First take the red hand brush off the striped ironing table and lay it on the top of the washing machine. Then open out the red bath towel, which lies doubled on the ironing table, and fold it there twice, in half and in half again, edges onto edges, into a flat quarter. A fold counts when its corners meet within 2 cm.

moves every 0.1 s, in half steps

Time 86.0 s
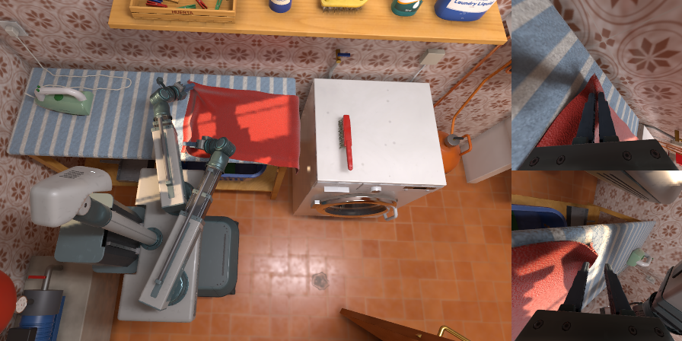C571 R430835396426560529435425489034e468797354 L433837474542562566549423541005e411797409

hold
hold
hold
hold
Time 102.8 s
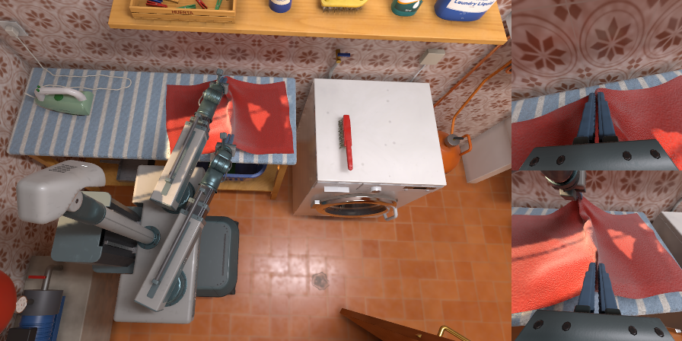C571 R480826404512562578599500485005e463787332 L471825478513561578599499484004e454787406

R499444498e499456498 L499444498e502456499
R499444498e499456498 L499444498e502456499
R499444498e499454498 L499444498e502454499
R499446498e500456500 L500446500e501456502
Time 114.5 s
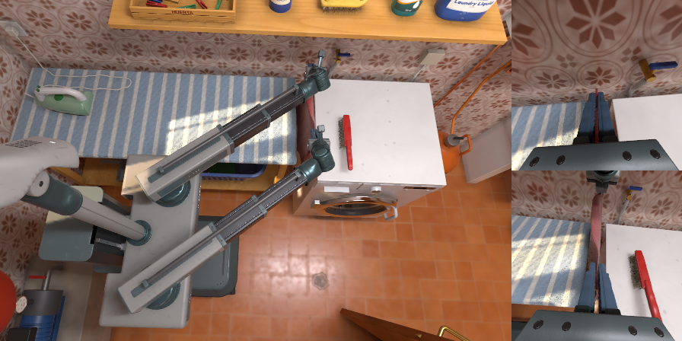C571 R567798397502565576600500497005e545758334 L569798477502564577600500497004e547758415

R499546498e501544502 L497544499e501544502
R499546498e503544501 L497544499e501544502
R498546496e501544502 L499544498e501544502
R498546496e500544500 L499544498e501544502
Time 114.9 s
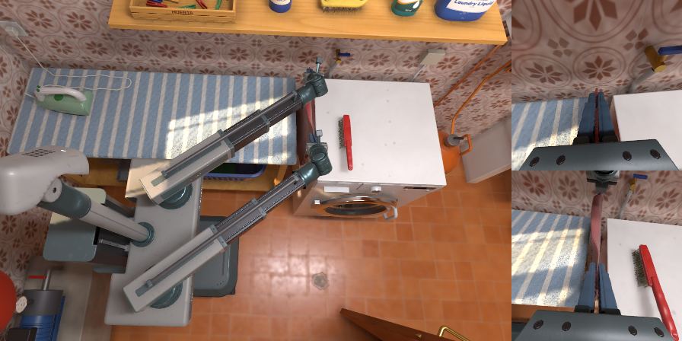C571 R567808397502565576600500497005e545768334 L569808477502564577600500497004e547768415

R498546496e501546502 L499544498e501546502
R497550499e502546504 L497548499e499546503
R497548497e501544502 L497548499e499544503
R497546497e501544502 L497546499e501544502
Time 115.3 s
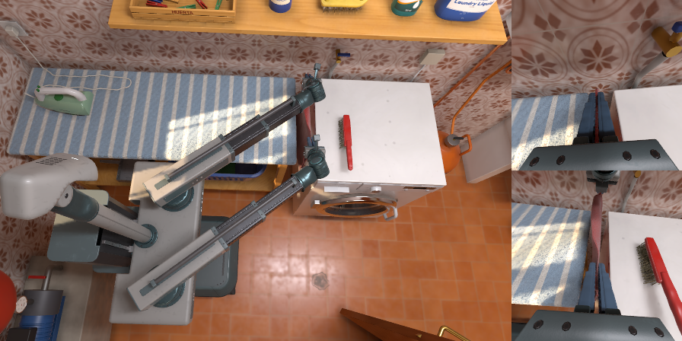C571 R567819397502565576600500497005e545778334 L569819477502564577600500497004e547778416

R498544496e502544499 L497544497e500544500
R499546498e503544501 L498544496e500544500
R499548498e501544502 L499546498e501544502
R497548499e501544502 L499546498e502544504
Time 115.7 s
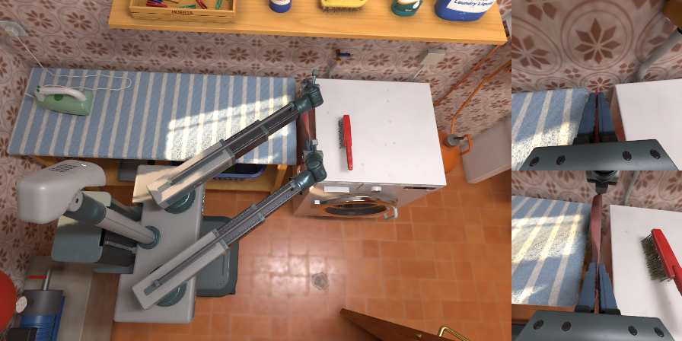C571 R567828397502564576600500497005e545788334 L569828477502564577600500497004e547788415

R497548497e501546502 L497546499e499546503
R498546496e500544500 L497544499e500544500
R498546496e502544499 L497544499e501544502
R499542498e502546499 L497540499e500546500
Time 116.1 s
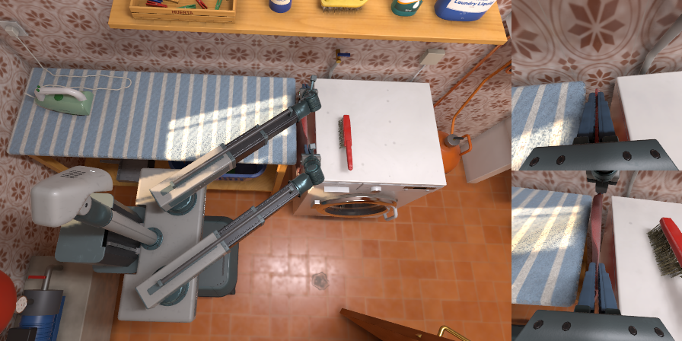C571 R567839397502564576600500497005e545798334 L569839477502564577600500497004e547798415

R497534499e500546496 L499534498e500546496
R498524496e500534496 L499524498e501534497
R498514496e499520498 L499512498e500520500
hold
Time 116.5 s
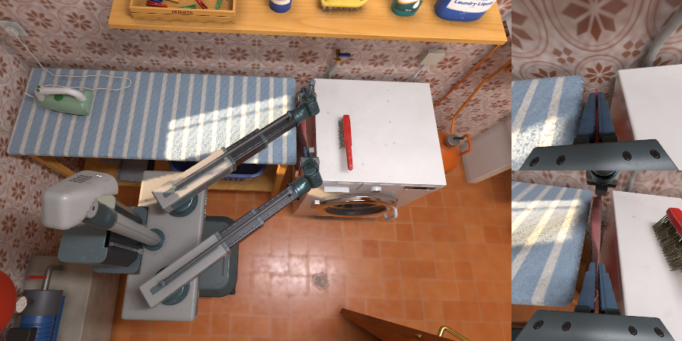C571 R567845397502563578600500497005e545806333 L569845477502562578600500497004e547806415

hold
hold
hold
hold
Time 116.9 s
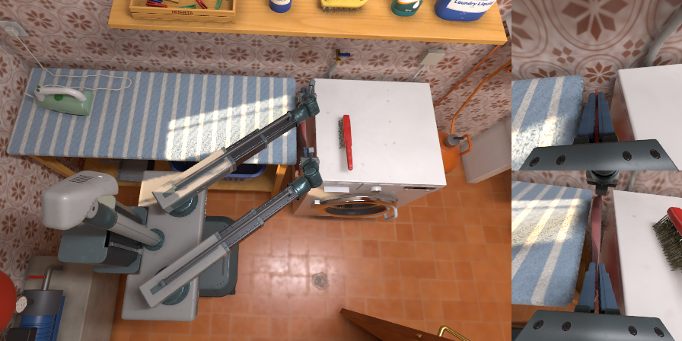C571 R567846397502563577600500497005e545806333 L569845477502562578600500497004e547806415

hold
R475496498 L475496498
R449496499 L448496498
R418496499 L415494498
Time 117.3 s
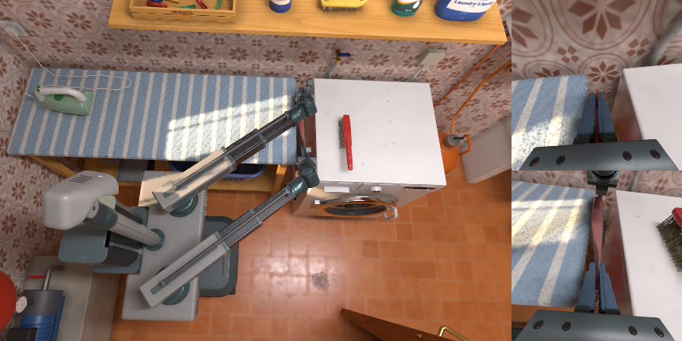C571 R562846397502563577600500497005e540806333 L564845477502563578600500497004e543806415

R398496499 L397494497
R387496499 L386494498
R385496498 L384496501
R385498498 L384496503
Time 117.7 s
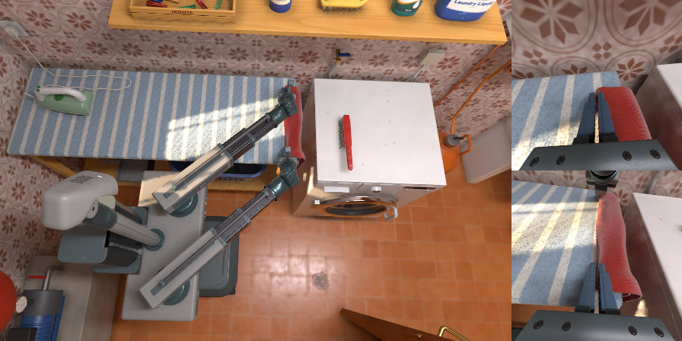C571 R540846397503563577600499497005e520806332 L542845477503562578600499497004e521806413

R385498500 L388496501
R385498500 L385496500
R388496501 L387498499
R388496501501498502500 L388498501500500500500
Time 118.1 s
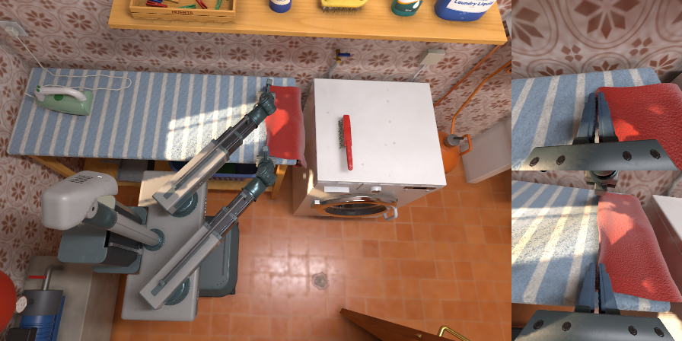C571 R516846398503563577600499497005e498806330 L519845478503562578600500497004e500806411

R385498500500498504500 L388498501501500497500
R385498500501498506500 L388496501501500497500
R388498501501498506500 L388496501500502496500
R390498500499496507500 L388498501500502496500
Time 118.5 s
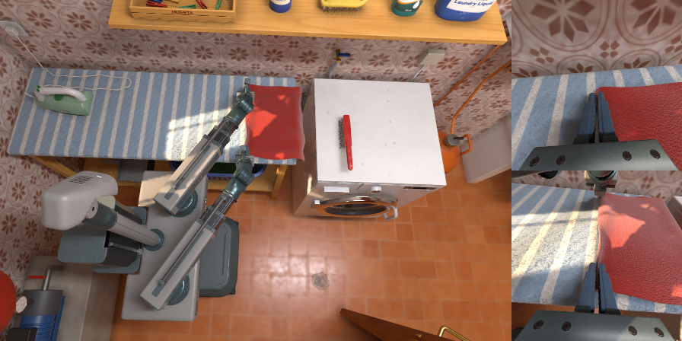C571 R496846398501563578600502497005e479806329 L498845478505562578600498496004e478806409

R392498500499496507500 L392498500499502494500
R402496499500496509500 L403496501500502496500
R419496500500496509500 L419496500500502496500
R439496502 L438498500
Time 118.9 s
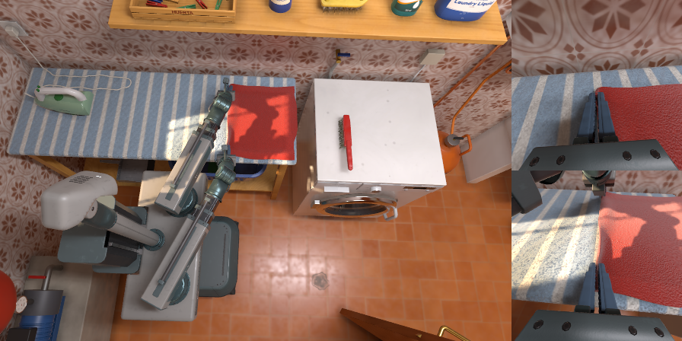C571 R474846398496563577600507500005e465806328 L477845479509562578600493494004e459806408

R456498501500496504500 L456496501499502498500
R477498498 L478496499499500498500
hold
L499496498500500500500
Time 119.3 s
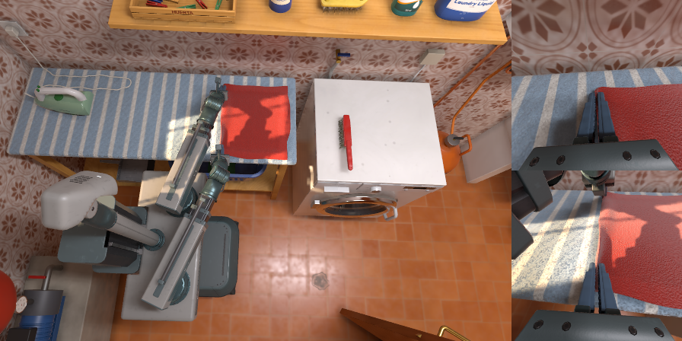C571 R467846399493563577600509501005e461806328 L469845479511562578599491493004e454806407

R499498498
hold
R499498498500500500521
hold
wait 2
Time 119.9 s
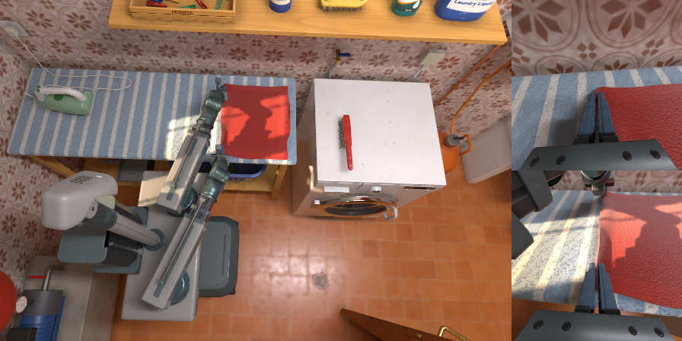C571 R467846399493563577600509501005e461806328 L469845479511562578599492493004e454806407

hold
hold
hold
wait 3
R503498501
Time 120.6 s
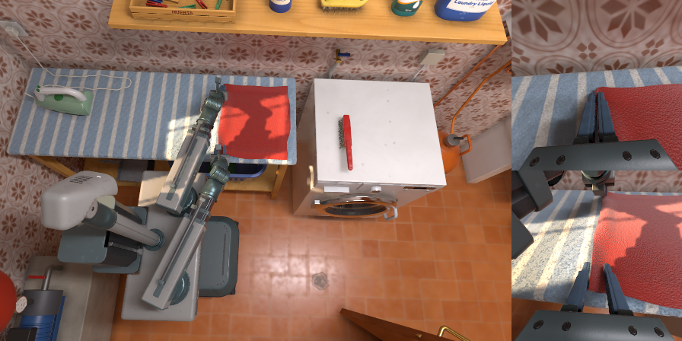C571 R467846399493563577600509501026e461806328 L469845479511562578599492493004e454806407

hold
hold
hold
R499486498507500501500
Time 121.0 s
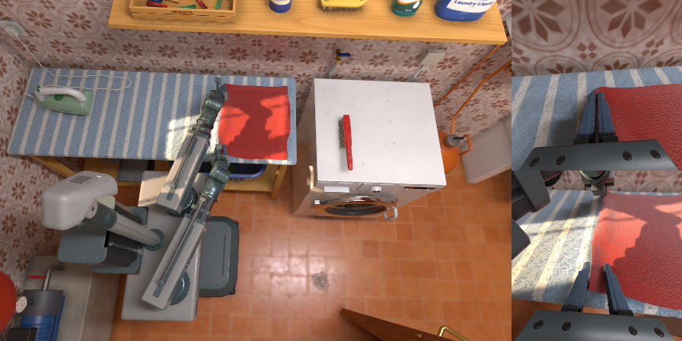C571 R467845399493563577600509501026e461806328 L469845479511562578599492493004e454806407

R503472501514500502500
R514456507523500502500
R532446516528500503500
R559456528522500501500
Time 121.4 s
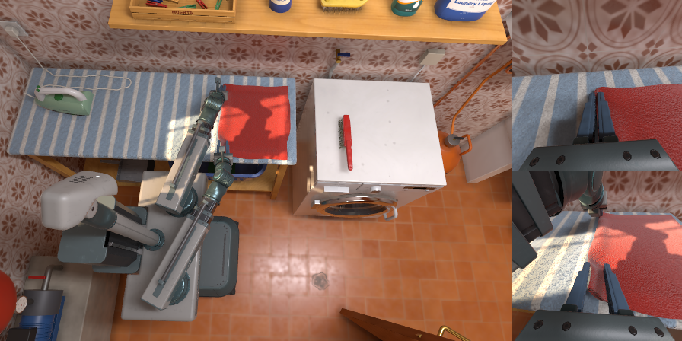C571 R470838401492551586599511503026e464806325 L469845479511562578599492493004e454806407

R581474537512500501500
R594488540504500500500
R597494539502502499500
R596498537
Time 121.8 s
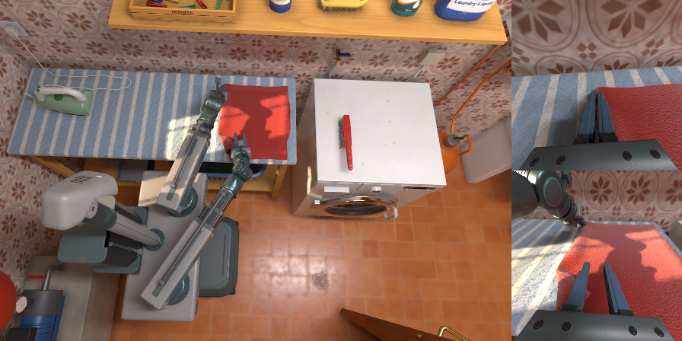C571 R489835409492546589599511503026e480806333 L469845479511562578599492493004e454806407

R596500535497500499500
R598502536497500499500
R596504535497502499518
R596506535495502498500
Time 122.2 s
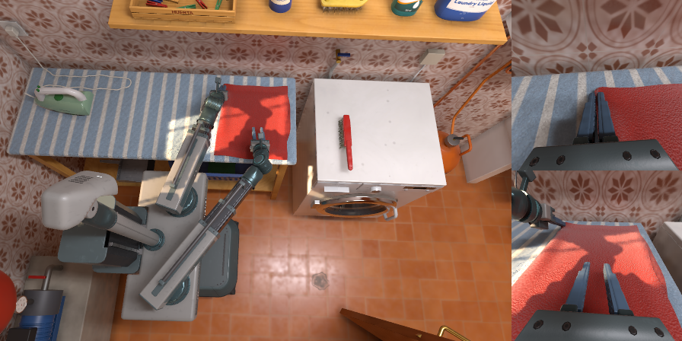C571 R512836418493548588599510503026e499806342 L469845479511562578599492493004e454806407

R597508532495502498500
R597512532492500497500
R595516529490500498500
R583516523488500499500
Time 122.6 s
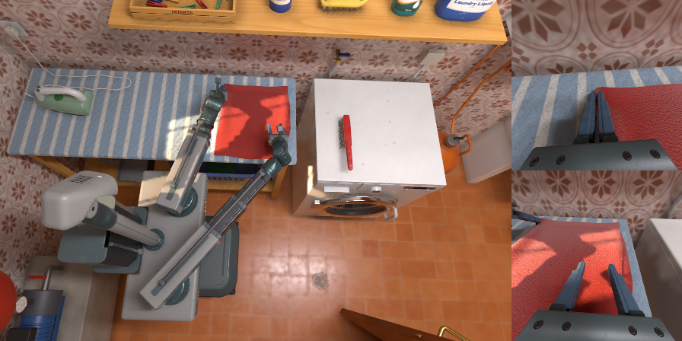C571 R533839425493553584600509502044e518806352 L469845479511562578599492493004e454806407

R571516515488500499500
R552514511491500500500
R539510508493502499500
R520504504
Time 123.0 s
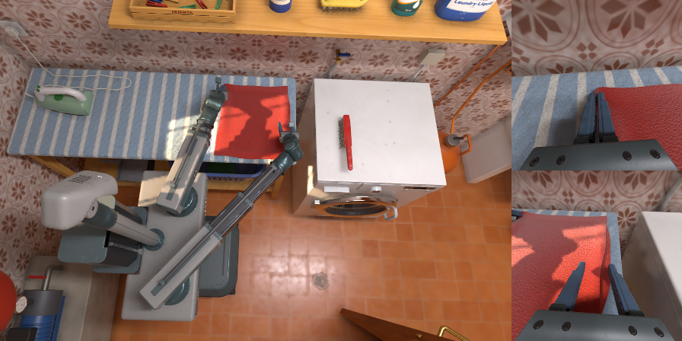C571 R543843428494558581600509501044e530806358 L469845479511562577599492493004e454806407

hold
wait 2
R499496498
R499498498500500500500
R499504498497500499500
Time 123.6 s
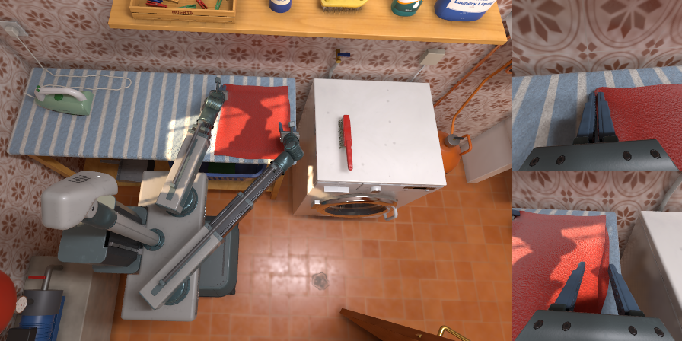C571 R543843428494559581600509501044e530806359 L469845479511562577599492493004e454806407

R496508500494500501500
R495512498492500502500
R495512498491500500500
R495510498493498499500
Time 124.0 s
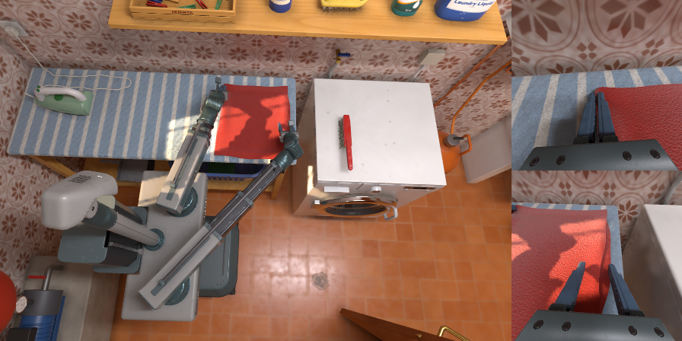C571 R543845428494563577600509500044e530806361 L469845479511562577599492493004e454806407

R496508500493498499500
R497506499496500500500
hold
R497500499
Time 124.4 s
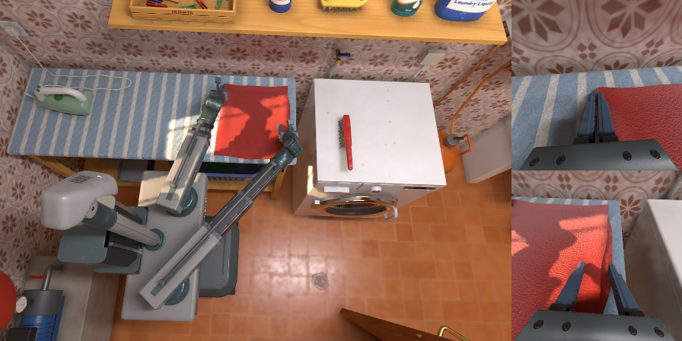C571 R542847428494566575600508501044e529806362 L469845479511562577599492493004e454806407

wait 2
R501500497500500500492
R504500498500500500490
R505500497500500500490
R506500499
R504500500500500500490
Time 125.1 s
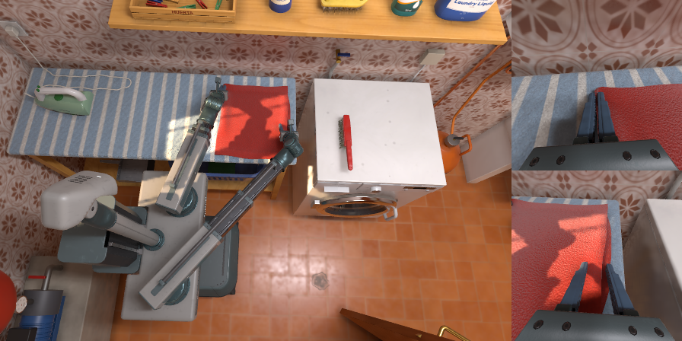C571 R543847428494566575600509501034e530806362 L469845479511562577599492493004e454806408

R502500499500500500496
hold
hold
hold
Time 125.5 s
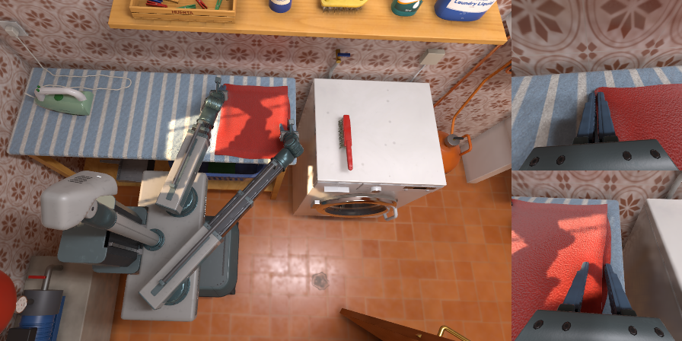C571 R543847428494566575600509500030e530806362 L469845479511562577599492493004e454806408

hold
hold
R504500498500500500493
R508500498
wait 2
